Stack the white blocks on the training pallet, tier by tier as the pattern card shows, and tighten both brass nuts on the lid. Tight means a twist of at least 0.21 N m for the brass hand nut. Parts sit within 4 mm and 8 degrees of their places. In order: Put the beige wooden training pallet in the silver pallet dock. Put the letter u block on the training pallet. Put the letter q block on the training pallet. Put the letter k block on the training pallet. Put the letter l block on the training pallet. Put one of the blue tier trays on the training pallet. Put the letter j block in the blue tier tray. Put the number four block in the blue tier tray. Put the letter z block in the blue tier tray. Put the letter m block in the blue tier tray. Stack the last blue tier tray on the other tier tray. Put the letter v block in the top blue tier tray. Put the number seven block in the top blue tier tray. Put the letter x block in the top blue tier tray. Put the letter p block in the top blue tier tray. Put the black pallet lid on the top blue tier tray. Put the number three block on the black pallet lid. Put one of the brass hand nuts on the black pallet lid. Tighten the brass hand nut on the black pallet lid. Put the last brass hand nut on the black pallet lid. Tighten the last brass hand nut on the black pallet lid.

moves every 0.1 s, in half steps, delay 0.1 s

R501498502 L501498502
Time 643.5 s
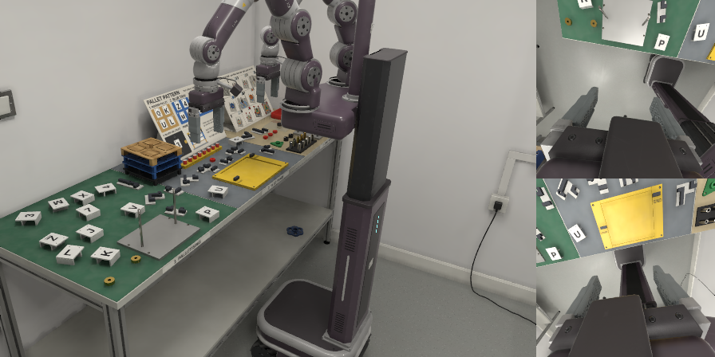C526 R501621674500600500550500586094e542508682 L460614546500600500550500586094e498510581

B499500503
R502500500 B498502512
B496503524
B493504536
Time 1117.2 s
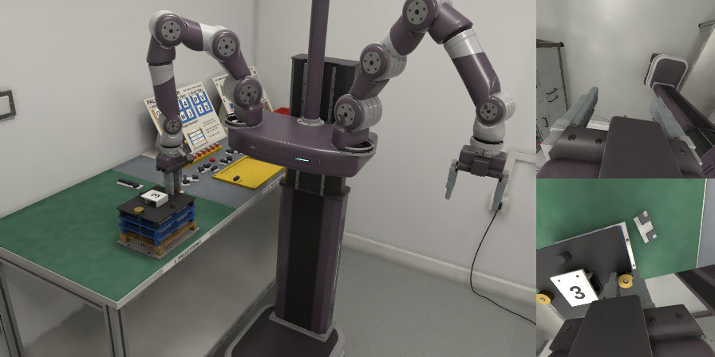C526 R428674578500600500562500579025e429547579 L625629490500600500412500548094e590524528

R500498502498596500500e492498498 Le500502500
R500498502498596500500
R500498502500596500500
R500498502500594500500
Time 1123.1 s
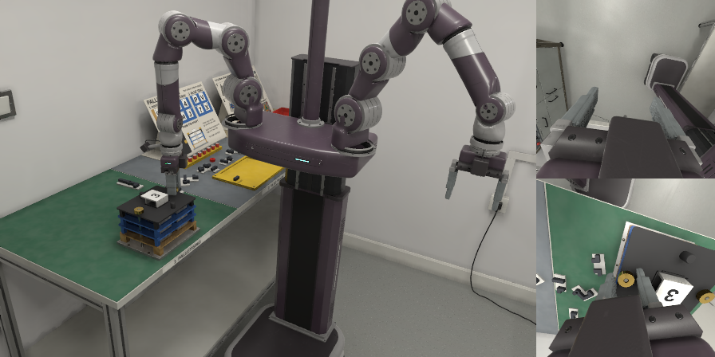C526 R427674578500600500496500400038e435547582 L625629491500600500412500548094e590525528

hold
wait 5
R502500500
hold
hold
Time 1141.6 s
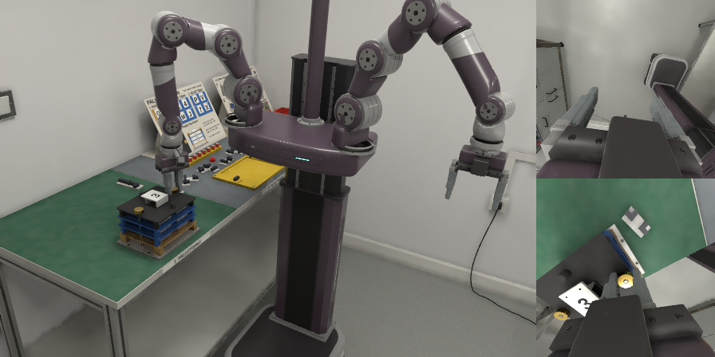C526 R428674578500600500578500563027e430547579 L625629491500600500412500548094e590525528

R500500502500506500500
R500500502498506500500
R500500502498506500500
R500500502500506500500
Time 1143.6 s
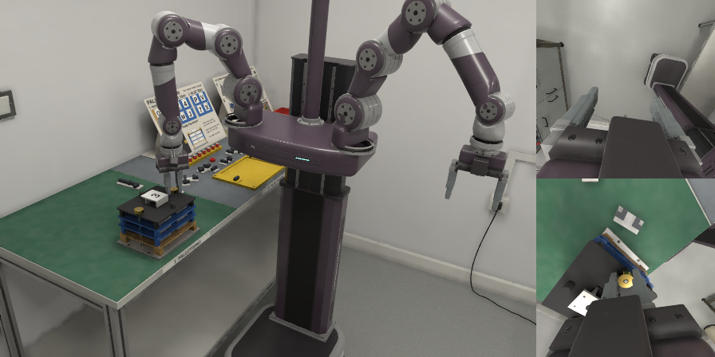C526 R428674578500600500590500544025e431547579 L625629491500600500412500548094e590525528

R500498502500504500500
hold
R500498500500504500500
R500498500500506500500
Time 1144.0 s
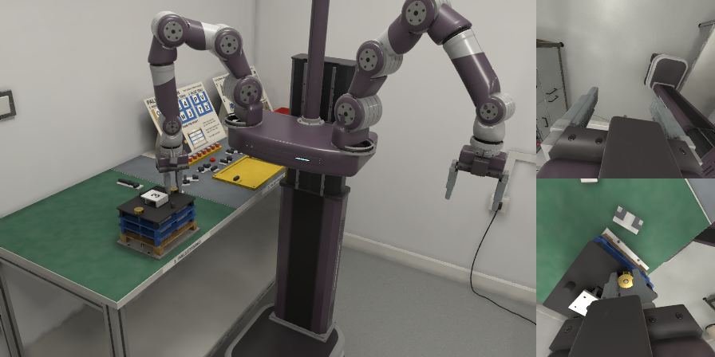C526 R428674578500600500590500543025e431547579 L625629490500600500412500548094e590525528

hold
hold
R500498500500504500500
hold
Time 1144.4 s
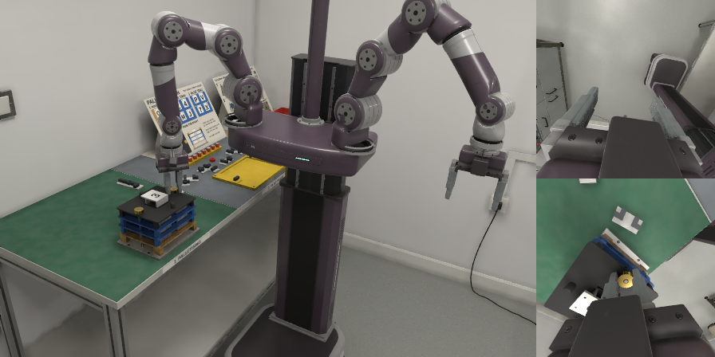C526 R428674578500600500591500541025e431547579 L625629491500600500412500548094e590525528

R500498502500506500500
R500498502498508500500e496500499
hold
R500498502500504500500
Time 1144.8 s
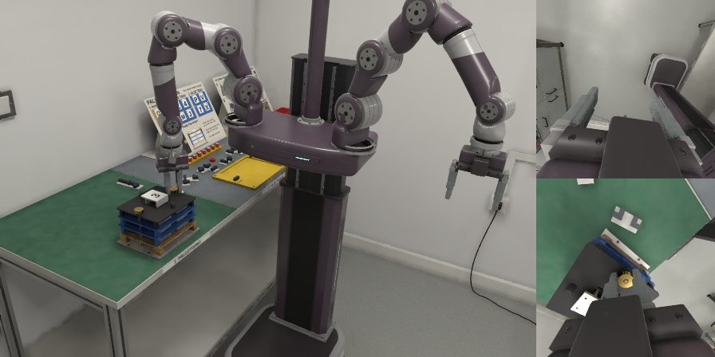C526 R428674578500600500592500538025e430547579 L625629491500600500412500548094e590525528

hold
hold
hold
hold
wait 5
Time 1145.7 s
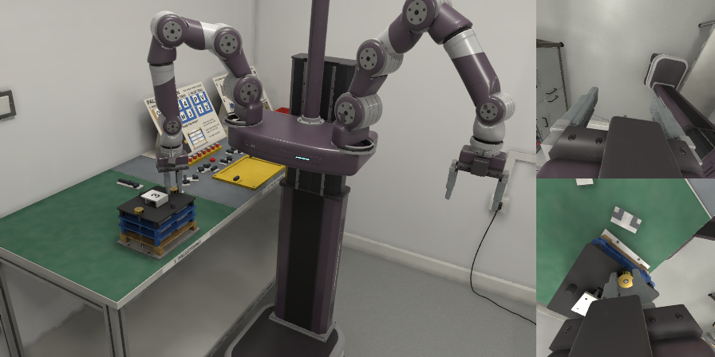C526 R428674578500600500593500537025e430547579 L625629490500600500412500548094e590524528

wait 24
R500500502500502500500
R500500502500504500500
R500500502500506500500
R500500500500506500500
hold
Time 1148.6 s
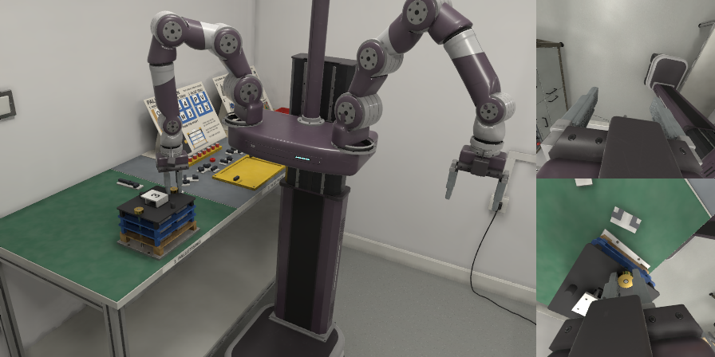C526 R428674578500600500593500536025e430547579 L625629491500600500412500548094e590524528

R500500502500504500500
hold
R500500502500504500500
hold
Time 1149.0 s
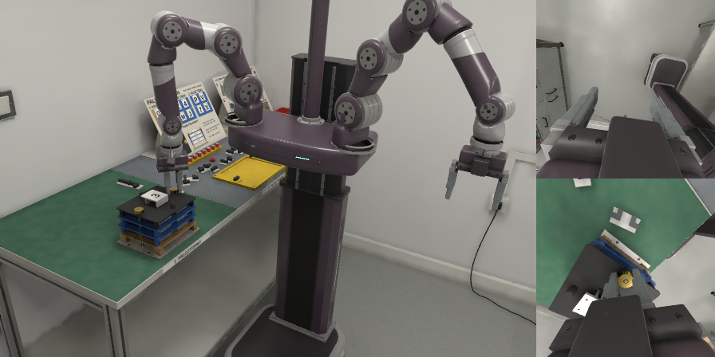C526 R428674578500600500594500535025e430547579 L625629490500600500412500548094e590524528

R500498502500504500500
hold
R500498502500504500500
R500500502500500500500
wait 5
R500500502500502500500
hold
R500498502500504500500
hold
R500500502500504500500
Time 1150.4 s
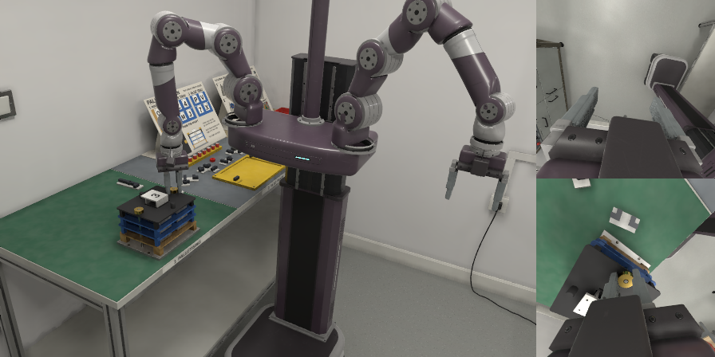C526 R428674578500600500594500533025e430547579 L625629490500600500412500548094e590524528

hold
R500498502500504500500
hold
R500498502500504500500
hold
hold
R500500502500500500500
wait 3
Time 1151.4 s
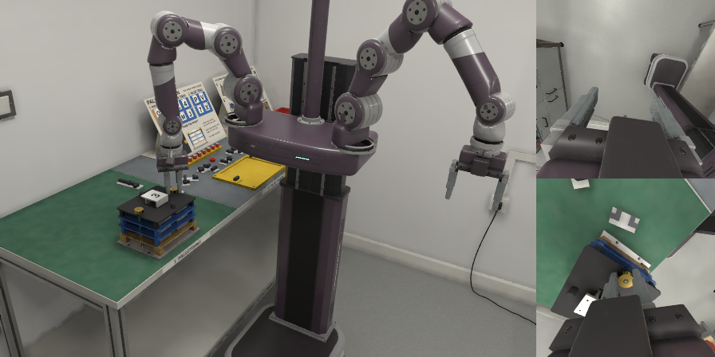C526 R428674578500600500595500532025e430547579 L625629490500600500412500548094e590524528

hold
R500500502500500500519
hold
hold
hold
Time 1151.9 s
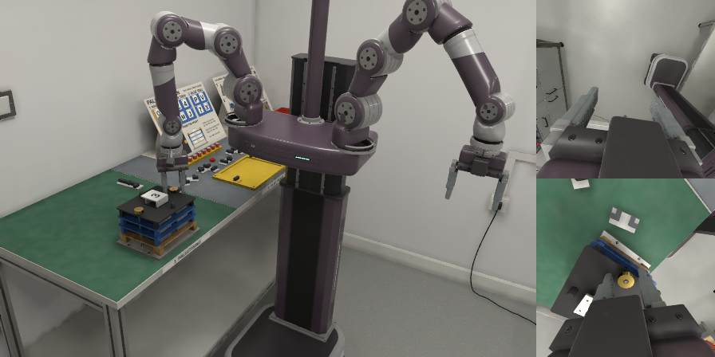C526 R428674578500600500595500532044e430547579 L625629491500600500412500548094e590524528

R500498500
R500496500
R500494502
R500488502
R500482502
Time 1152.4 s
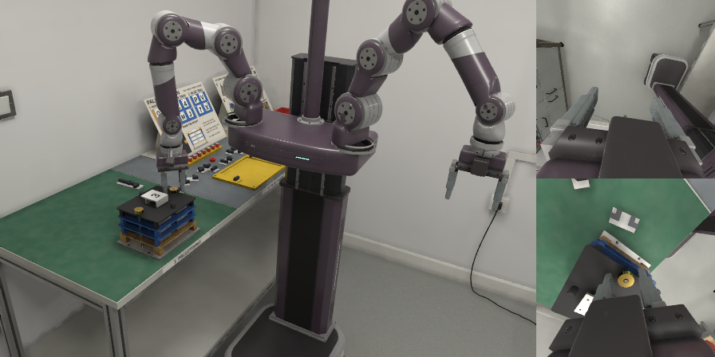C526 R428674578500600500595500532044e430547579 L625629491500600500412500548094e590524528

R501474502
R501466504500500500540e512468509 Le500502500
R499454514500500500540
R496444524500500500538e546452540 Le500500498
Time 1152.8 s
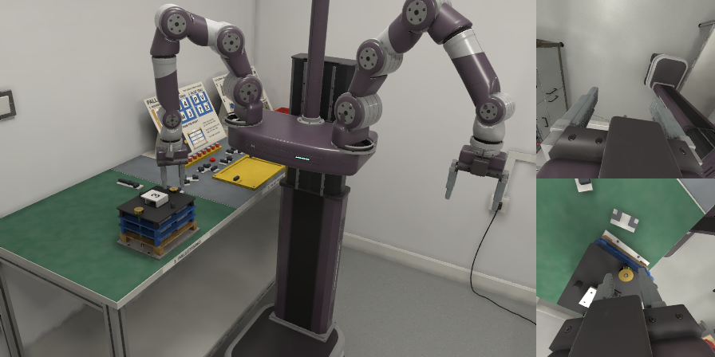C526 R428668578500600500595500532056e433541581 L625629491500600500412500548094e590525528

R493442537
R492446548
R489454553500500498500
R487464552
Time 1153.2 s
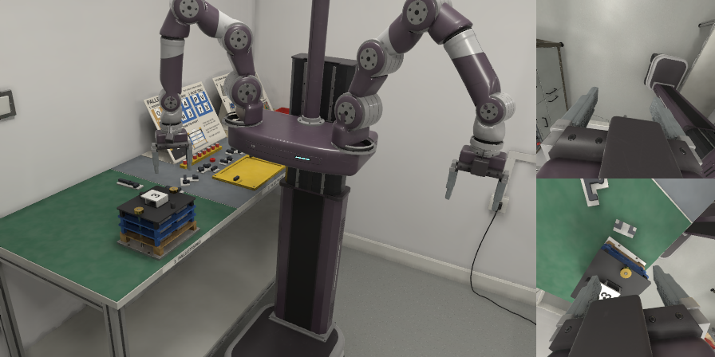C526 R426656585499600500595501532094e442531590 L625629491500600500412500548094e590524528

R487474544
R491480535
R494486523
R496492516
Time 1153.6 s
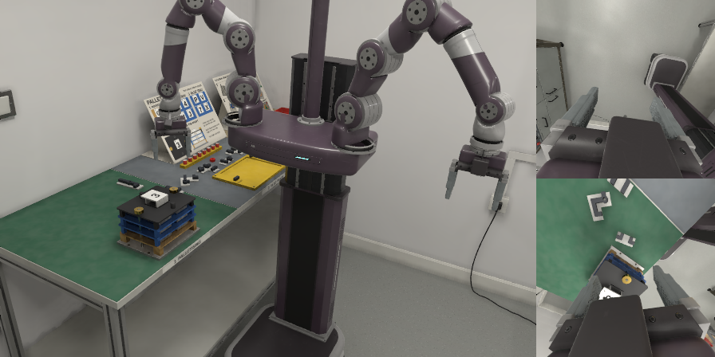C526 R424650594500600499595500532094e447527597 L625629491500600500412500548094e590524528

hold
hold
hold
hold
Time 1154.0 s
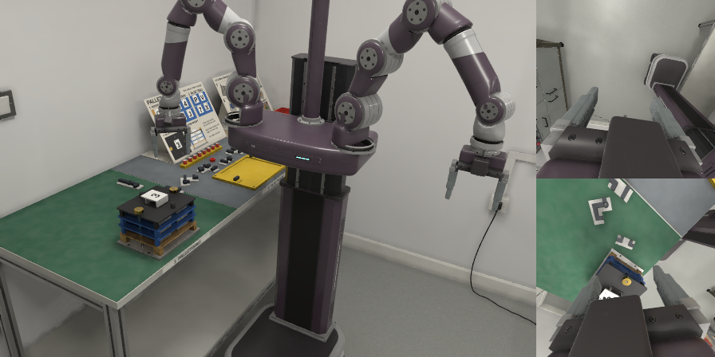C526 R424649596500600500595500532094e447526598 L625629491500600500412500548094e590524528

hold
hold
hold
hold
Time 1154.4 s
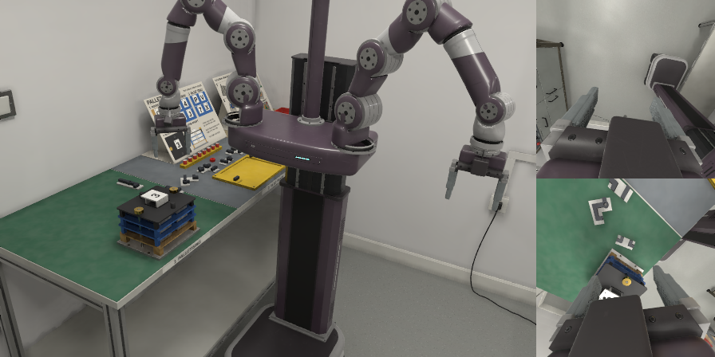C526 R424649596500600500595500532094e447526598 L625629491500600500412500548094e590524528

hold
hold
hold
hold
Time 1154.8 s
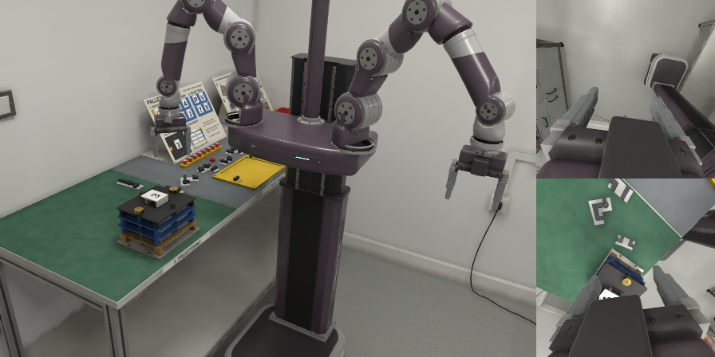C526 R424649596500600500595500532094e447526598 L625629491500600500412500548094e590524528

done
